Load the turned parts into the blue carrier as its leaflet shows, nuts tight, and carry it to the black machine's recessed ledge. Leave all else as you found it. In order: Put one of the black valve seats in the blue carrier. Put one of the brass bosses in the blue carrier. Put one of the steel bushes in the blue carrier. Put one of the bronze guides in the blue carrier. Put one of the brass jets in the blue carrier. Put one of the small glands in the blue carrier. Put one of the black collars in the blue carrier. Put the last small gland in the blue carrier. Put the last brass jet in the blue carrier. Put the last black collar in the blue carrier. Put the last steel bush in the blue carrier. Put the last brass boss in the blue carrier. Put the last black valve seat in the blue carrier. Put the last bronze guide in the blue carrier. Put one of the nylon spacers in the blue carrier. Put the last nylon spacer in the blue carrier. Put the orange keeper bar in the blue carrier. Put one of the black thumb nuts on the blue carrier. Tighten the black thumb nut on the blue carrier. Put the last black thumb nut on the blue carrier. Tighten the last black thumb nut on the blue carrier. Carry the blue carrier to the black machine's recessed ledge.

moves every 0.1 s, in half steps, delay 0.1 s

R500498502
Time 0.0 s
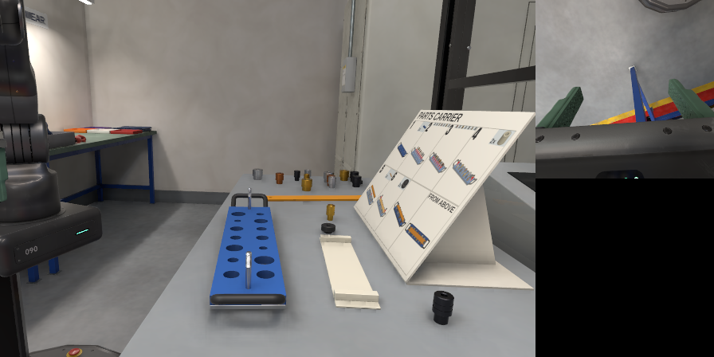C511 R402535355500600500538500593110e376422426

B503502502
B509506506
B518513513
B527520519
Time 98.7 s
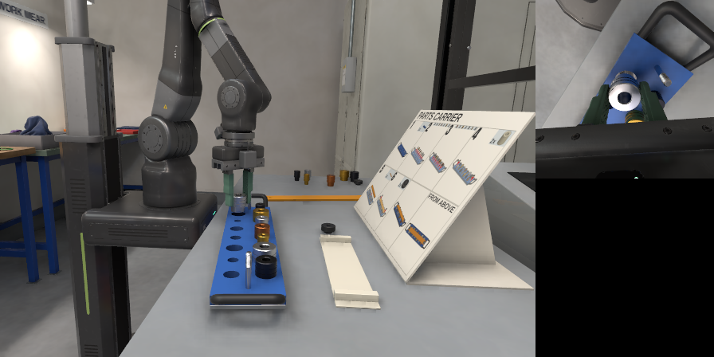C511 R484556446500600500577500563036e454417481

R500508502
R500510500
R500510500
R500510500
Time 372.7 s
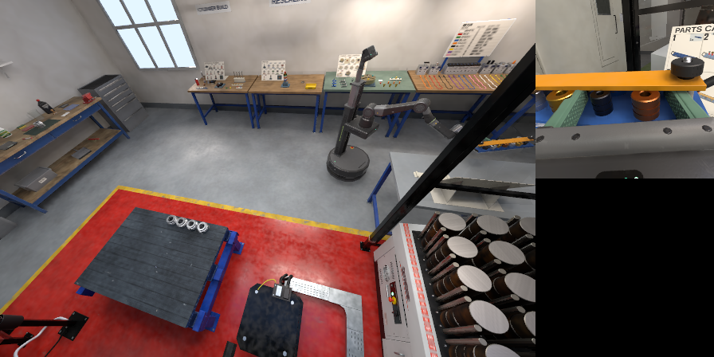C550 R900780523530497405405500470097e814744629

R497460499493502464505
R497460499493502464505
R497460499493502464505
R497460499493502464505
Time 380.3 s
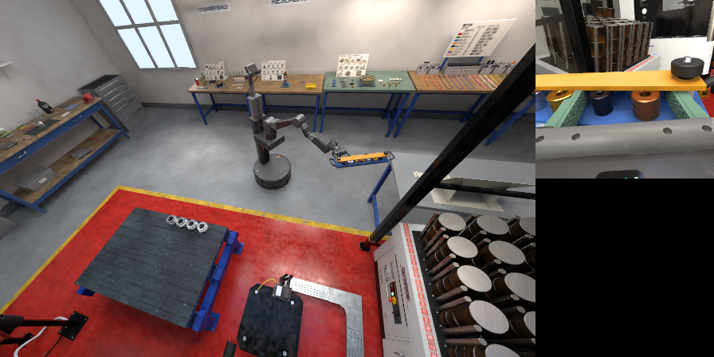C550 R625779510531497405405500469097e541745616

R498460501493500464505 B468449500
R497460499493502462505 B467447501
R497460497493502462505 B466445500
R497460497495502463505 B465443500
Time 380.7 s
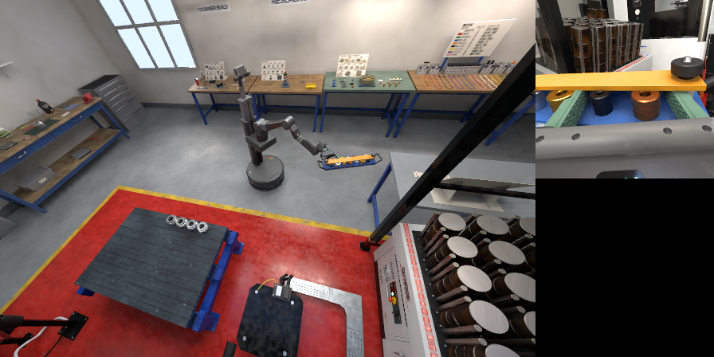C550 R600779506531497405405501469097e515744612

R495460498495502463505 B463442500
R496460499493502464505 B462441500
R498460501493500464505 B462440500
R499460498493500464505 B462438501
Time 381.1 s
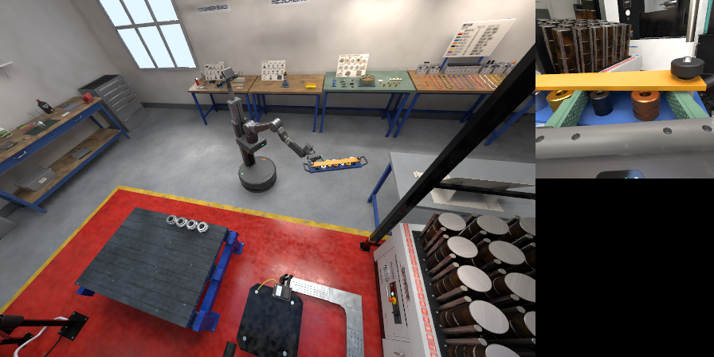C550 R570779502531497405405500469097e486744608

R499462496493502464505 B461437500
R495462498493502462505 B460436500
R495460498493502462505 B459436500
R497458499495502463505 B459435500
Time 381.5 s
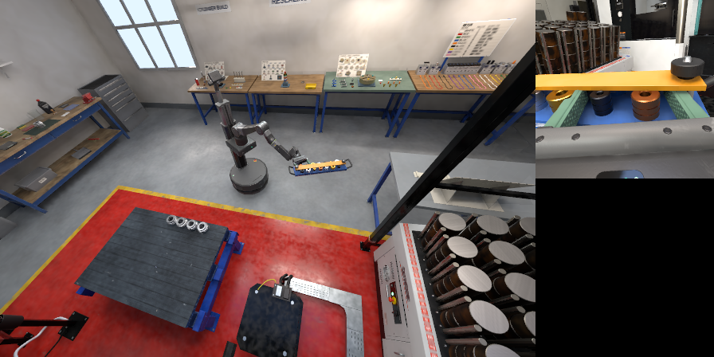C550 R538780497531497405405500469097e455745603

R497460499495502463505 B459435500
R497462499493502464505 B460435500
R499462498493502464505 B459435500
R499460498493500464505 B459435500
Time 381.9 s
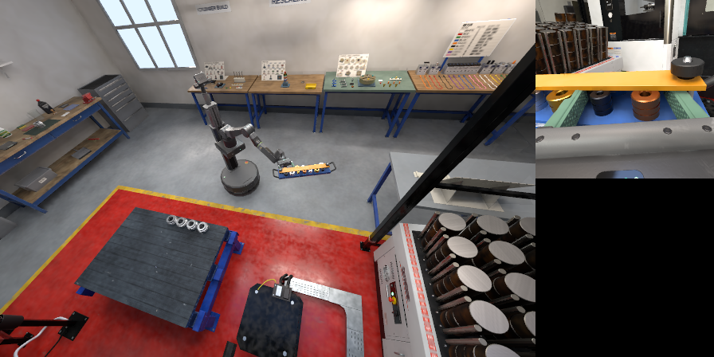C550 R509780492531497405405500469097e422745598

R497458499493500464505 B459435500
R496458499493502462505 B459435500
R497460497494502462505 B460435501
R497462499495502463505 B460436500
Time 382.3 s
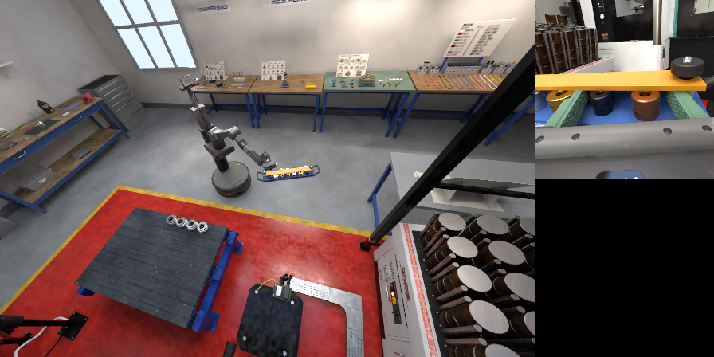C550 R472779487531497405405501469097e389744593

R499462498493502464505 B460437500
R497462499493502464505 B461438500
R497460499493500464505 B462439501
R499458498493500464505 B463440500
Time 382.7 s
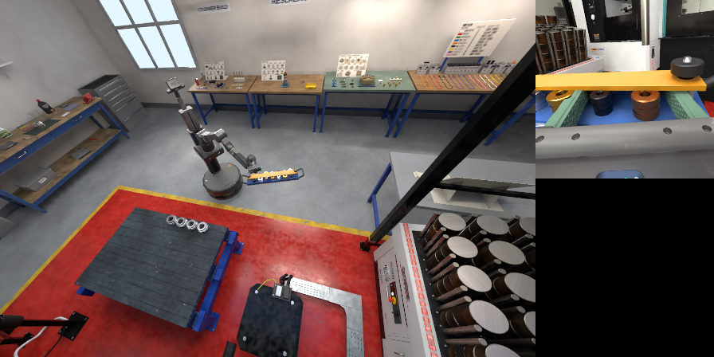C550 R441780482531497405405500469097e357745588

R499460498493502464505 B463442500
R497460499494502462505 B464443500
R498462501494502462505 B465444500
R498460501493502464505 B466446500
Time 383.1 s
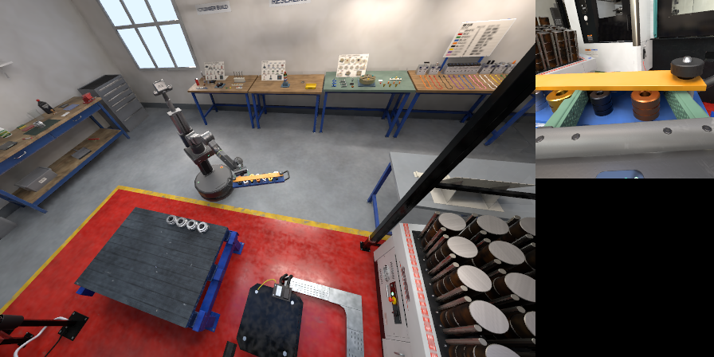C550 R412780477531497405405501469097e328745583

R497460499493502464505 B467448500
R499460498493502464505 B469450500
R499460498493500464505 B470452500
R499462498493500464505 B471454500
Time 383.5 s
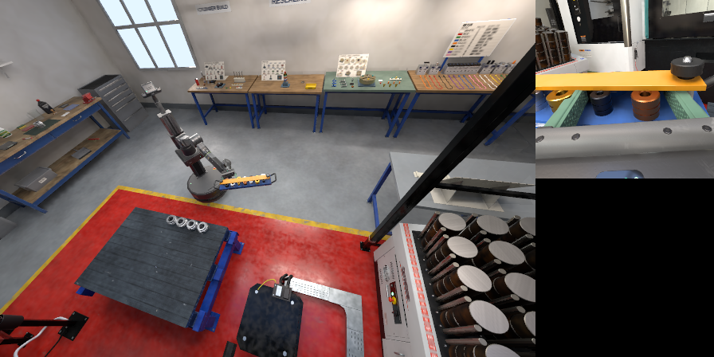C550 R386779473531497405405500469097e301745579

R497462499493502464505 B473456500
R497460499495502463505 B474459501
R499460498494502462505 B475461500
R501460502493502462505 B477464500
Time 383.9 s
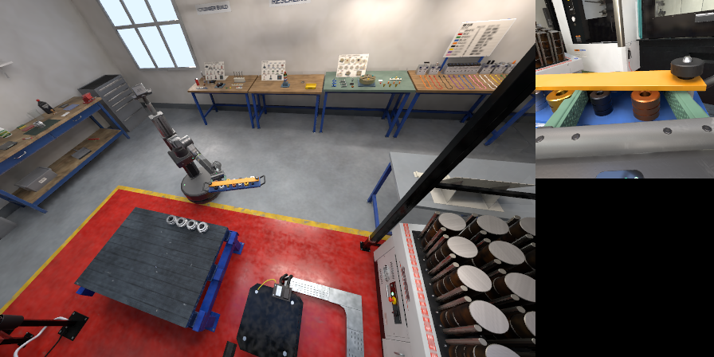C550 R366780470531497405405500469097e279745575

R497460499493500464505 B479466500
R497462499493500464505 B481469500
R497462499493502464505 B482471500
R499460498493502464505 B484474500
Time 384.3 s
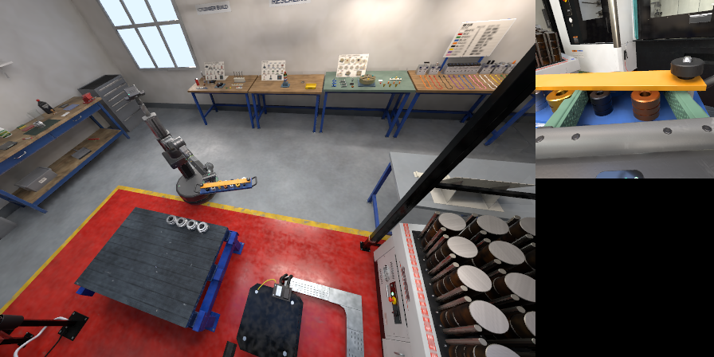C550 R347780467532497405405500468097e261744573

R499460498495502463505 B486477500
R499460498495502463505 B488481500
R500460500493502464505 B489484500
R498460501493500462505 B491486500
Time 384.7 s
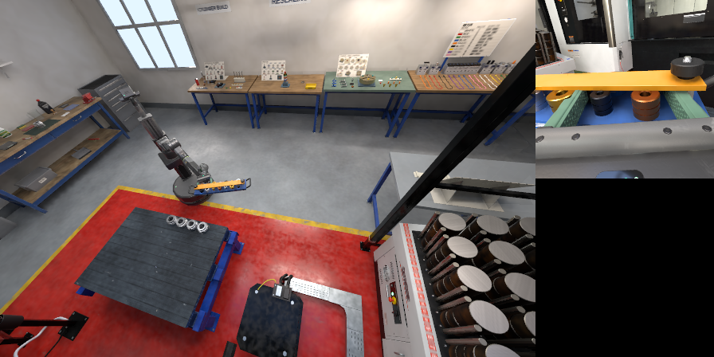C550 R337780465531497405405500469097e250745571

R498460501493500462505 B493489501
R497460499493502464505 B496492500
R499460498495502463505 B497495500
R499462498495502463505
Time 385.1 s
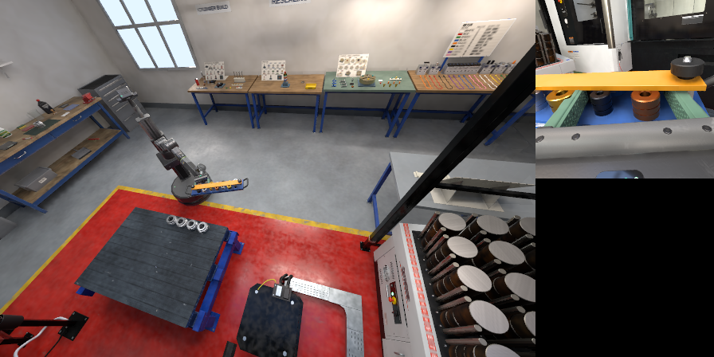C550 R331779465531497405405500469097e244744570

R497460499493502464505 B498498500
R500460500493502464505 B495494500
R497460499493500464505 B491488500
R493458498493500462505 B488484500
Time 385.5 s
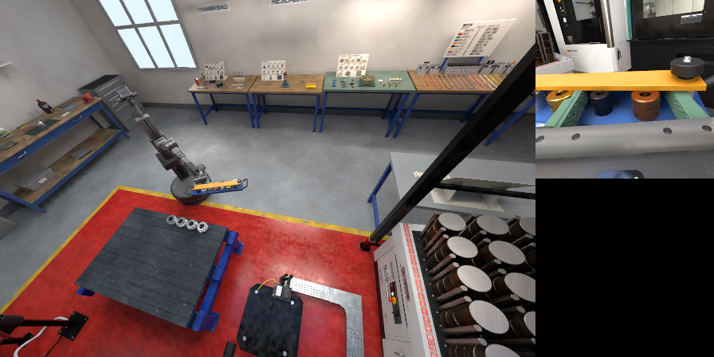C550 R330780465531497405405500469097e242745570

R492456496493502462505 B485480500
R494460496495504463505 B482475500
R497462497495502463505 B478471500
R495462498493500464505 B475467500
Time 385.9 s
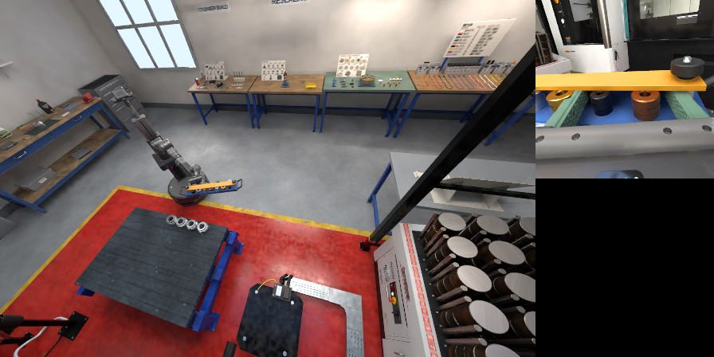C550 R318780464531497405405501469097e232744569

R496458499493502464505 B472463500
R497458499493502464505 B470460500
R497460497493502462505 B468457500
R497462499493502462505 B465454500
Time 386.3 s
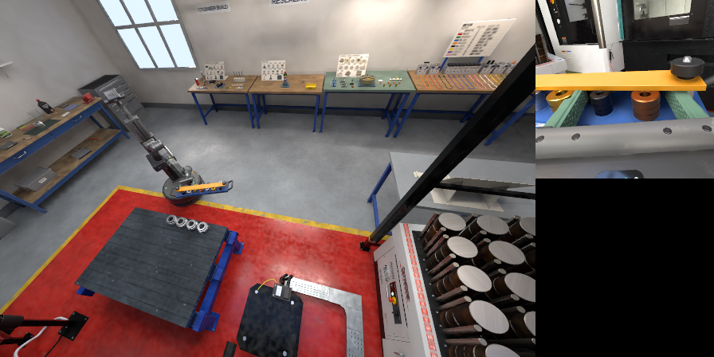C550 R297779462531497405405500469097e212744568

R497462497495502463505 B463451500
R495460498495500463505 B461448500
R497458499493500464505 B459446500
R497460499493502464505 B458444500
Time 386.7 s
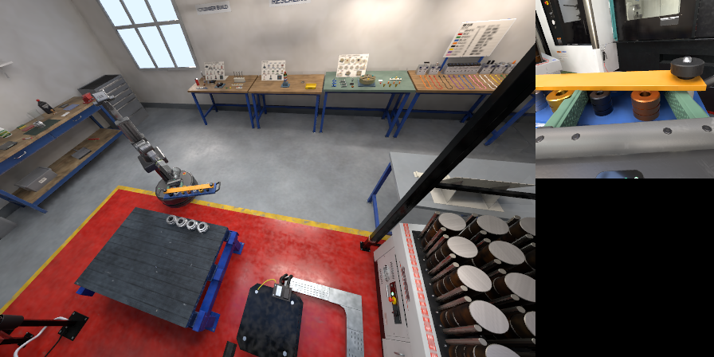C550 R270779460532497405405501468097e186744566

R497460499493502464505 B457443500
R497462497495502463505 B456442500
R497462499495502463505 B455441500
R497460499493502462505 B455440500
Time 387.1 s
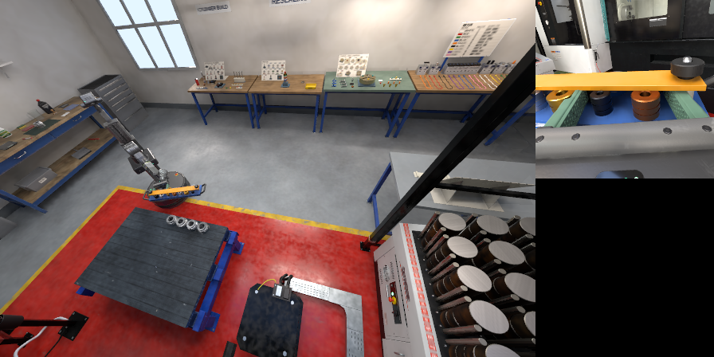C550 R239780458531498405405500469097e155744564

R497458499493500462505 B455440500
R497460497493500464505 B456440500
R497460497493502464505 B456441500
R499462496495502463505 B456442500
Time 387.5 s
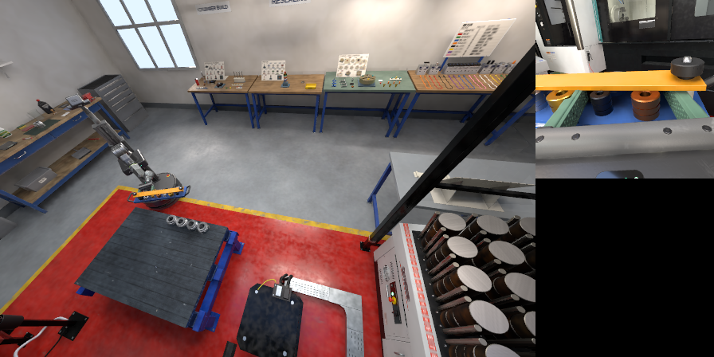C550 R207779456532497405405500468097e123744561

R498462501495502463505 B457444500
R498460501493502464505 B459445500
R500460500493502464505 B460447500
R499460498493502464505 B462449500
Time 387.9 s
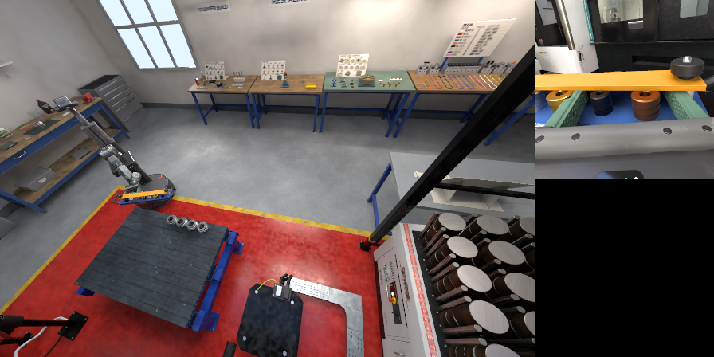C550 R177779454531497405405500469097e092744559

R497460499493500462505 B464452500
R499460498493500462505 B466455500
R499460498495502463505 B468458500
R499462498495502463505 B471461500
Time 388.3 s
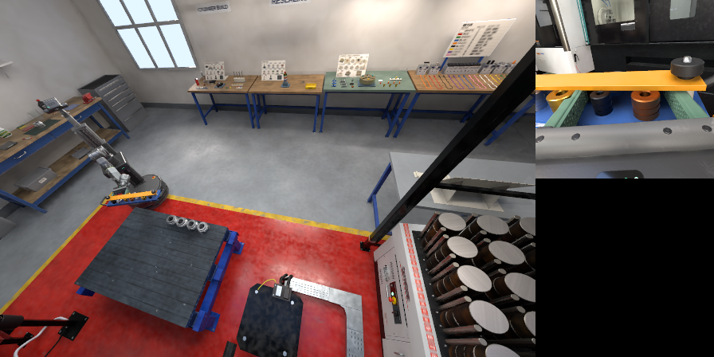C550 R151779452532497405405500468097e066745557

R500462500493502464505 B474465500
R500462500493500464505 B476469500
R500460500493502464505 B479473500
R498458501493502464505 B483477500
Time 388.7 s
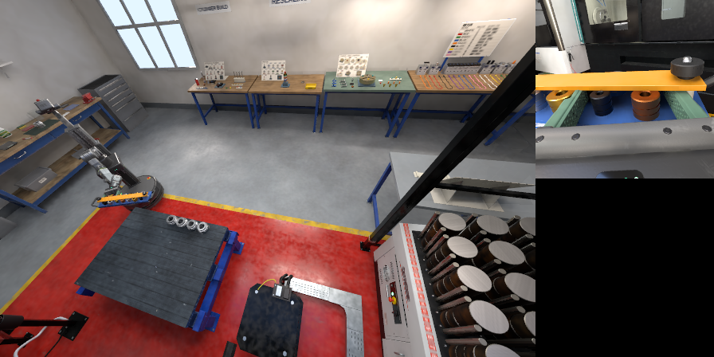C550 R133780450532497405405500468097e047745556

R499460498494502462505 B486481500
R499462498494500462505 B489485500
R500462500493500464505 B493490500
R498460501493502464505 B496495500
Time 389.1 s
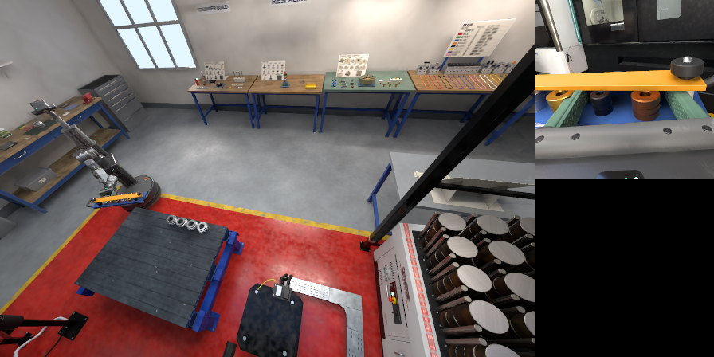C550 R123779450532497405405501468097e036745555

R499462498493502464505
R500460500493502464505 B501500500
R499460498493502464505 B502499500
R497460499495502463505 B502497500
